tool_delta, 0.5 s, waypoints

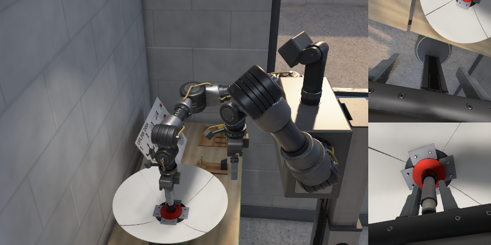R -95 1145 1258, 0 100 0, 20 0 98, 34. L 132 881 1112, 0 100 0, 6 0 100, 110. Base. Camera 1351, -2 54 84, 100 3 0

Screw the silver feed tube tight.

R500500500500500455499 L500500500 B501500500
